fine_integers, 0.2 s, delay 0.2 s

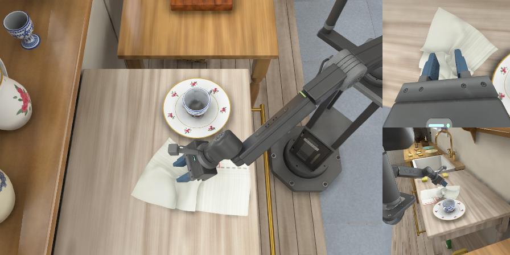R 696 -192 84, 57 -34 -75, -51 -86 0, 36. Camera 862 46 1039, -27 -30 -92, -72 70 -2
69579,-19179,8432,26772,-7387,10103,3557

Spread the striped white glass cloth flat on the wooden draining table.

68884,-20067,9119,26631,-7932,9727,3604
